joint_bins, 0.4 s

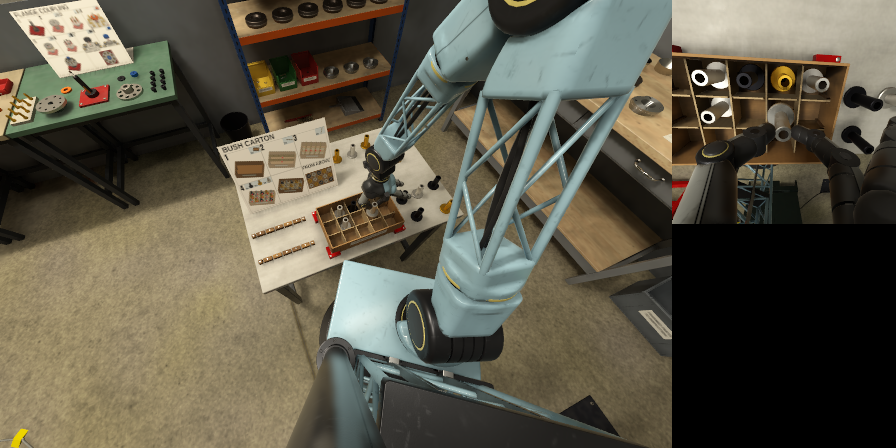R joints -15 27 11 136 -26 19 105, 471 166 125, 3 -6 -100, 56 -82 7, 19, tips 0 -23 175, 30 128 154, 0 19 178, -30 126 155. Torso joints 557. Base. Head 13 65. Camera 0 217 887, 42 9 -90, 22 -98 0

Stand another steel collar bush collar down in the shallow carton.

129 132 127 128 127 124 126 6 128 128 128 128 128 128 128 128 128 128 128 128 128 128 128 128 128 128
